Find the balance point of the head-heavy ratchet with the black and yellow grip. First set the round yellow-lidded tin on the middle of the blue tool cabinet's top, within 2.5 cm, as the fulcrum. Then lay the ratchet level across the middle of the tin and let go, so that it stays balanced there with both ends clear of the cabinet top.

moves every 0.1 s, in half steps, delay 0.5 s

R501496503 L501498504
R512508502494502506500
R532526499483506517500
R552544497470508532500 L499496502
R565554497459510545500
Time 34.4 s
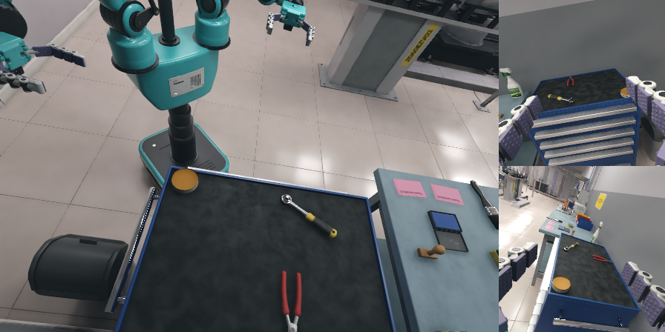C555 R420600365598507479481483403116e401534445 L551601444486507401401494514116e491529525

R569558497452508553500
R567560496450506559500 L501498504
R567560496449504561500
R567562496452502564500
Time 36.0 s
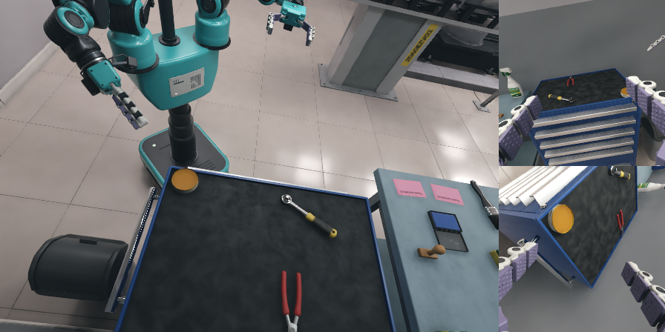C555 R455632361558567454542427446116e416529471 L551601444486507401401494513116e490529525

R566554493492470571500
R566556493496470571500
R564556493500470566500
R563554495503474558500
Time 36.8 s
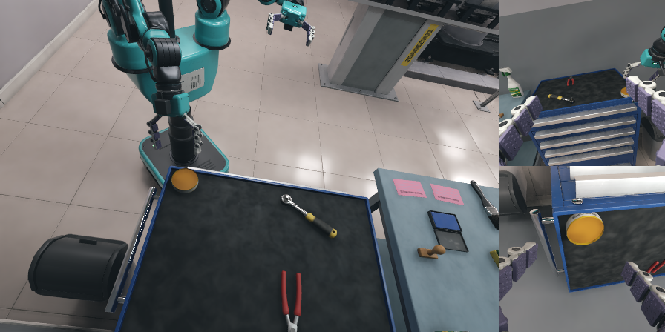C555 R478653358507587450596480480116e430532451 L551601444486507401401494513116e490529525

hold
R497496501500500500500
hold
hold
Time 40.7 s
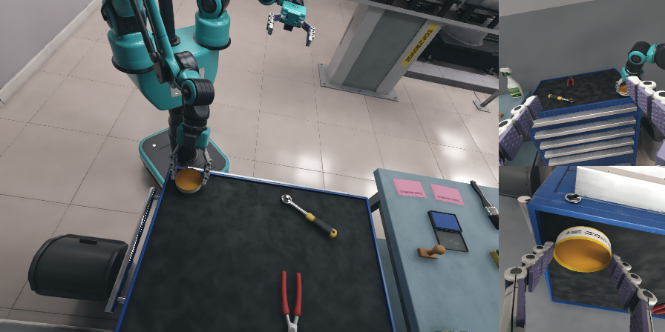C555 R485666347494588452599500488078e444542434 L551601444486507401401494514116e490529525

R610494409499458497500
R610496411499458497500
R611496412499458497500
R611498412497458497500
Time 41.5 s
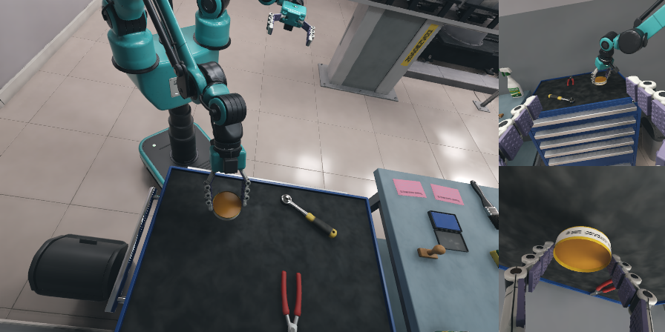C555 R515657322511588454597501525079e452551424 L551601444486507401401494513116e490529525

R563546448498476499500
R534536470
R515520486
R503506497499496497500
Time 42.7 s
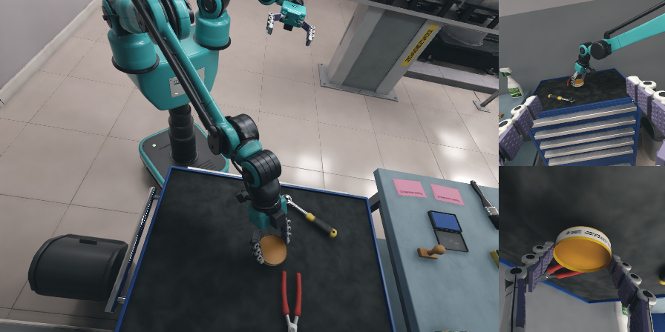C555 R546665298529587461580500560078e465582405 L551601444486507401401494513116e490529525

hold
hold
hold
hold
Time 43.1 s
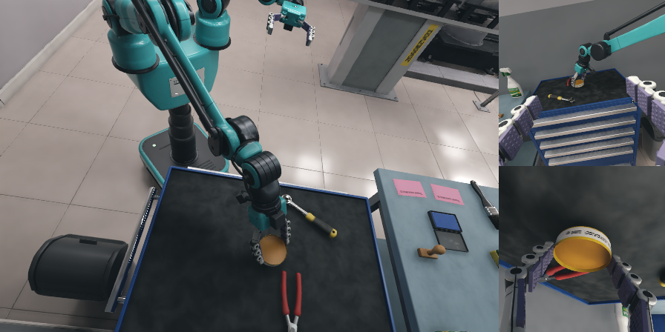C555 R546667298529588461580500560078e465583404 L551601444486507401401494513116e490529525

R499498502500500500520
hold
hold
hold
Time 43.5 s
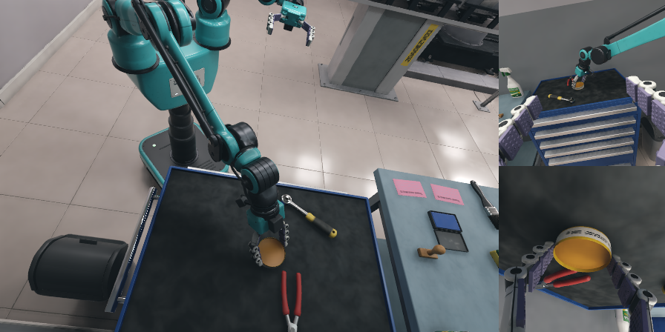C555 R546671298529588461580500560078e466585404 L551601444486507401401494513116e490529525

R497496501
hold
hold
hold
R500470506
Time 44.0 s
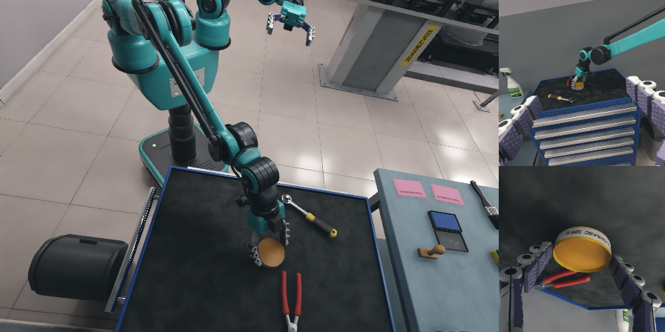C555 R546672298529588461580500560093e466585404 L551601444486507401401494513116e490529525

R505444515
R515424535498496499500
R525422555496490499500
R537436577497484497500
R545454590497480497500
R550472600496478494500
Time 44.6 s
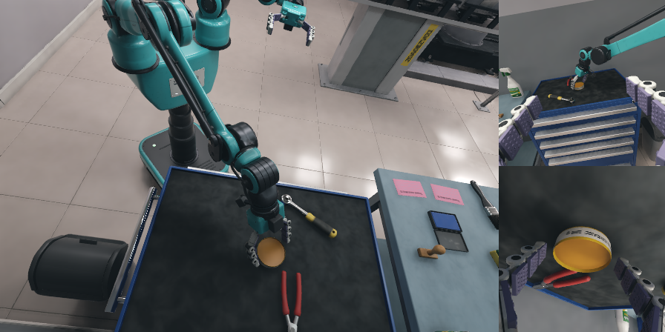C555 R546671298529588461580500560099e466585404 L551601444486507401401494513116e490529525

R553484603496476494500
R552490605496476494500
R550494605497476497500
R546496599497478497500
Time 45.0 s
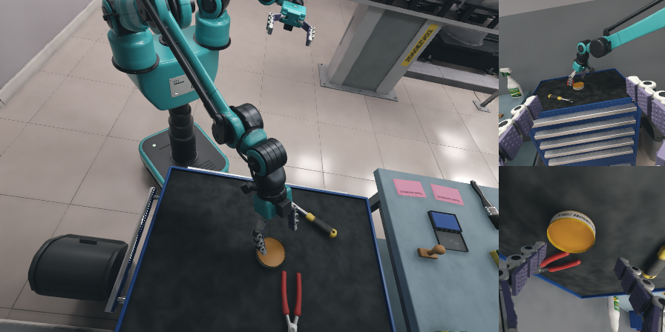C555 R550660305531587461578500563099e465576409 L551601444486507401401494514116e490529525

R541496589497480497500
R527496561
hold
hold
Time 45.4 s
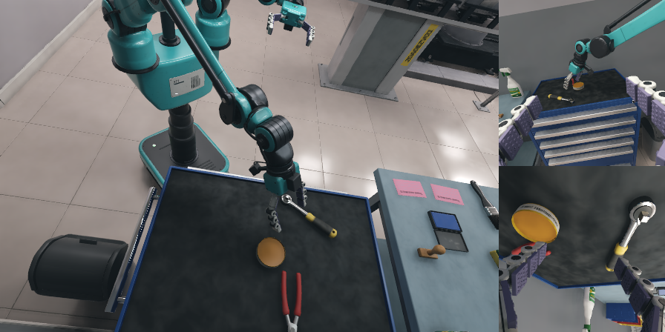C555 R559657322539585464568500573099e466565418 L551601444486507401401494514116e490529525

hold
hold
hold
R509526493502500501460
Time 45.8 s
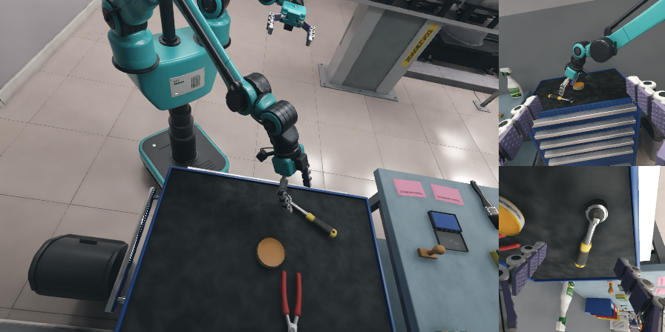C555 R565657334543584466561501579099e467562422 L551601444486507401401494514116e490529525

R520554486502500501460
R524572481502500501460
R521570484503500499460
R512554489501500498473
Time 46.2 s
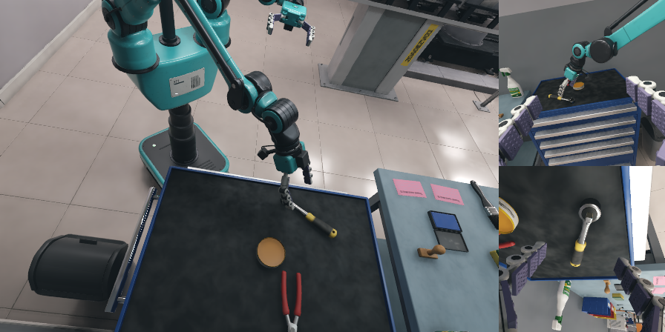C555 R566657336544584467560501580099e467562423 L551601444486507401401494513116e490529525

R506538496
R503522499500500500500
hold
hold
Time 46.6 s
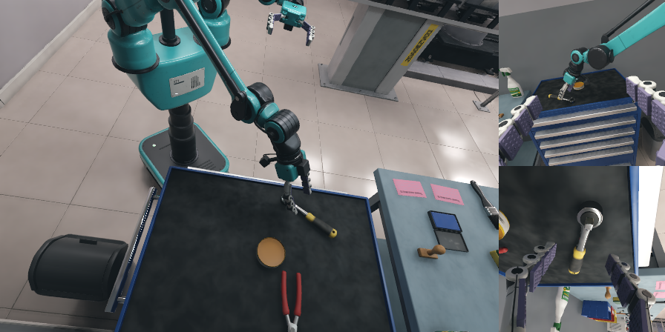C555 R569665333543584467560500580064e470567420 L551601444486507401401494513116e490529525

hold
hold
hold
hold
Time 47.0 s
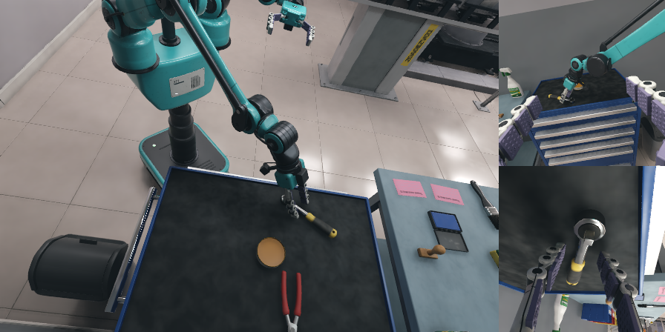C555 R570671333544584468560499580050e472573417 L551601444486507401401494513116e490529525

hold
R498496499500500500460
R497496501500500500460
R497496501500500500460
R497496501500500500468
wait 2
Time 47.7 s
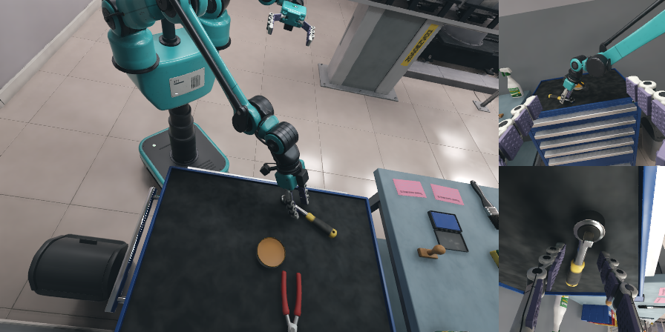C555 R571672332543584468560499580050e473574417 L551601444486507401401494513116e490529525

hold
hold
R496474499500498500500
R494450494500496500500
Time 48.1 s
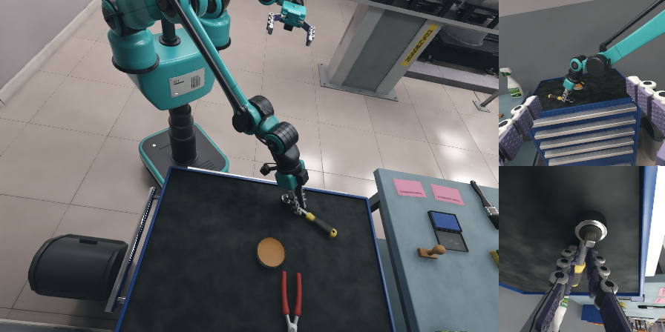C555 R570672332543584468560499580015e473574417 L551601444486507401401494513116e490529525

R480422478498488499500
R467408461499478497500
R449418435499468497500
R434440415499462497500
R426466402499458497500
R422484396499458497500
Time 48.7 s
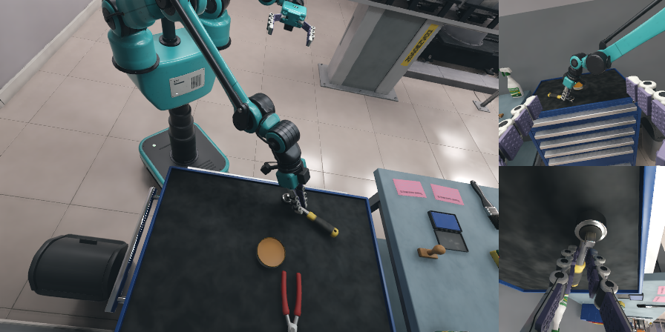C555 R570667331544584469558500581015e471571418 L551601444486507401401494514116e490529525

R420494396499456497500
R421502398498458499500
R429512412498464499500
R443518427498472499500
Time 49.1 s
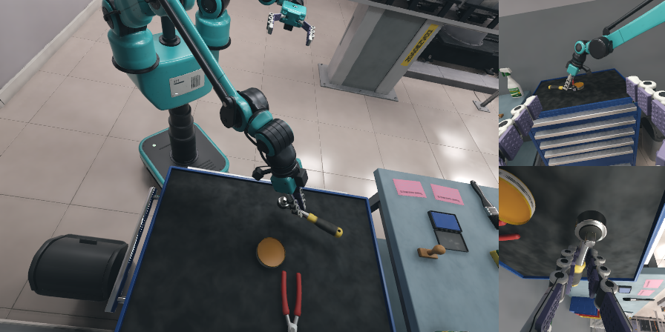C555 R563657322548584476545500589015e466570414 L551601444486507401401494514116e490529525

R463516455499482497500
hold
hold
hold
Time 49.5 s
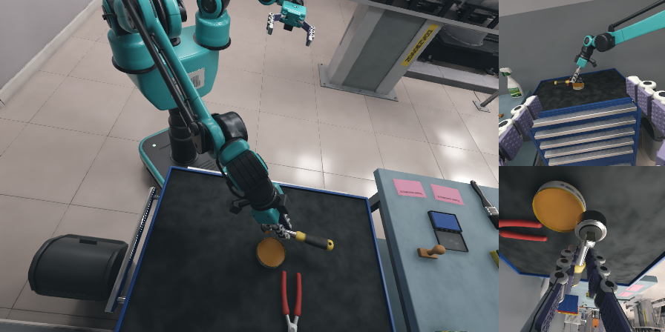C555 R550657304553584490520500598015e460584400 L551601444486507401401494513116e490529525

hold
hold
R499512502
R499526504499500502500
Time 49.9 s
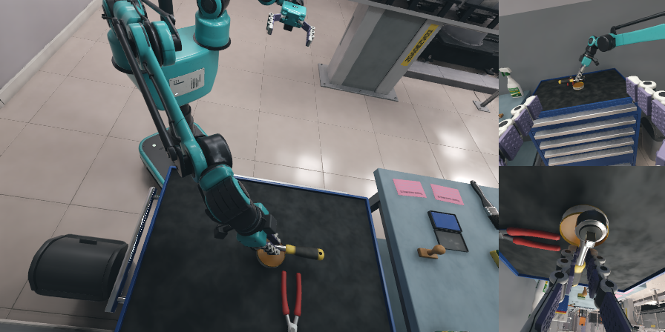C555 R545660297555583494512500599015e458594395 L551601444486507401401494513116e490529525

R499532504
R499528504
R497520503
R497512503
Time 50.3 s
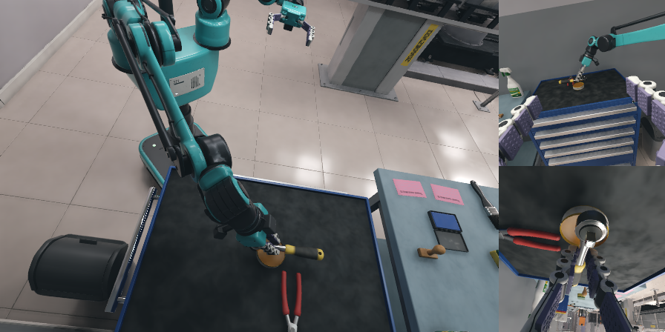C555 R545660297555584493512500599015e458594395 L551601444486507401401494514116e490529525

hold
hold
hold
R499498502500500500535
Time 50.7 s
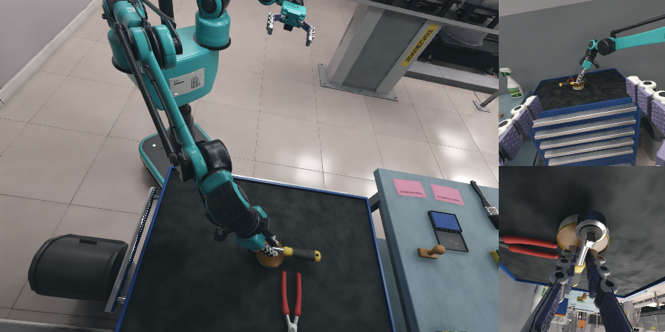C555 R545665298554584493512500599015e458596395 L551601444486507401401494513116e490529525

hold
hold
hold
hold
hold
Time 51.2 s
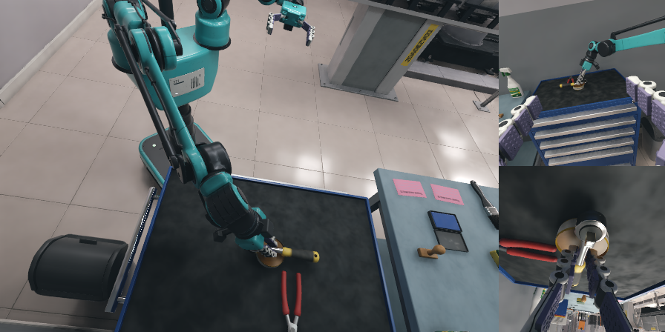C555 R545666298554584493512500599015e458597394 L551601444486507401401494513116e490529525

hold
hold
R492472504500500500540
R483448505500500500540
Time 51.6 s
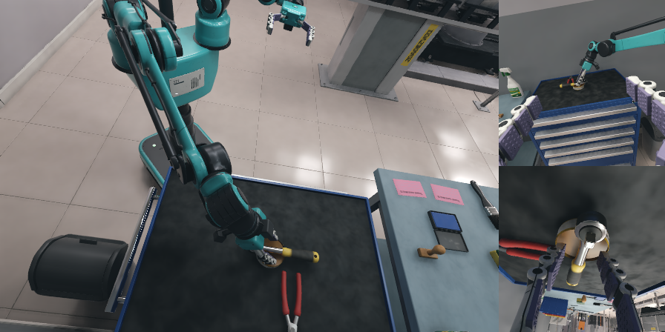C555 R545667298554584493512500599050e458597394 L551601444486507401401494513116e490529525

R468418512500500500540
R454400522500500500540
R439396534500500500527
R430398543
R421406551
R417414556
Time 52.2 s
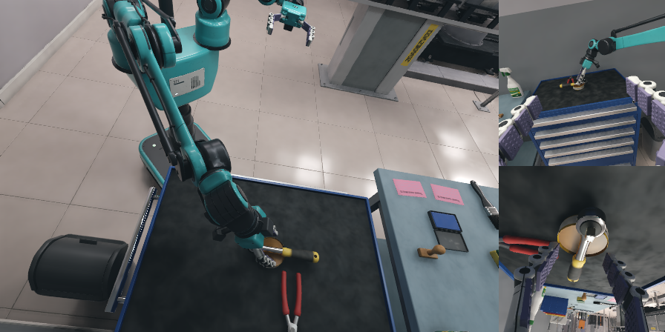C555 R544663298554584493512500599080e458595395 L551601444486507401401494514116e490529525

R422426553
R430438548
R453458532
R474476519
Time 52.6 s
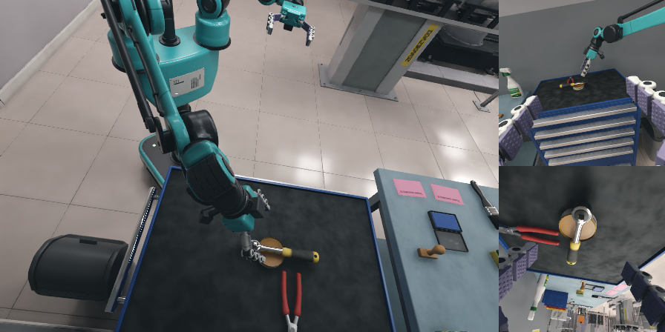C555 R535647303554584493512500599116e453577400 L551601444486507401401494514116e490529525

hold
hold
hold
hold
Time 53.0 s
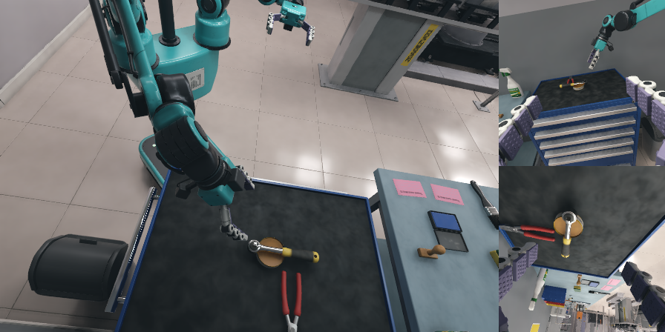C555 R523636310554584493512500599116e445560408 L551601444486507401401494514116e490529525

hold
hold
R499496502
hold
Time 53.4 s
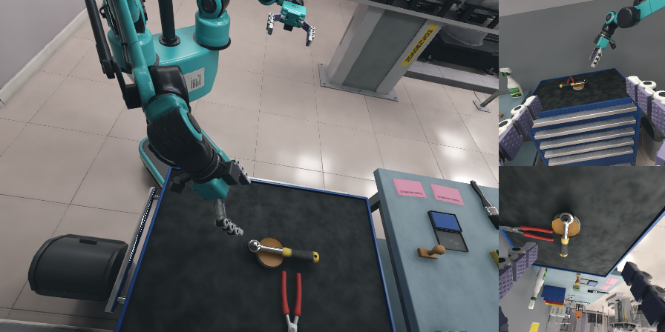C555 R521634312554584493512500599116e443557411 L551601444486507401401494514116e490529525

hold
hold
hold
hold
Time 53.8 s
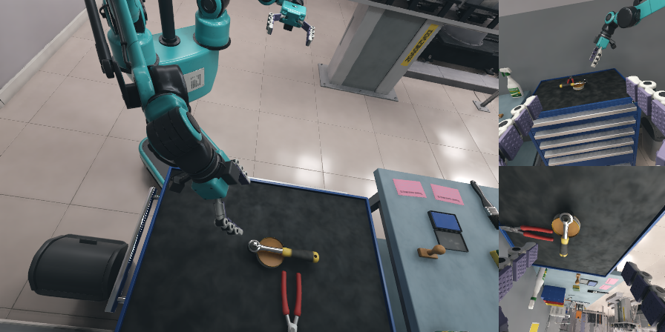C555 R521634312554584493512500599116e443557411 L551601444486507401401494513116e490529525

hold
hold
hold
hold
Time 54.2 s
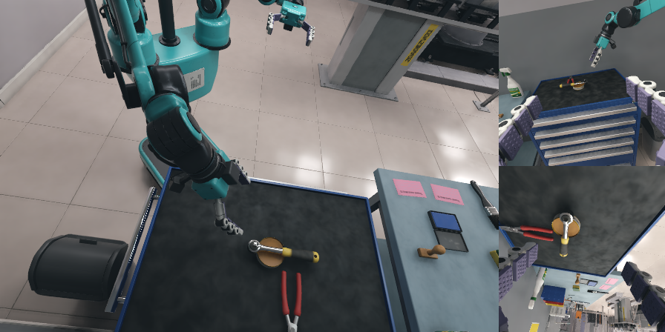C555 R521634312554584493512500599116e443557411 L551601444486507401401494513116e490529525

done
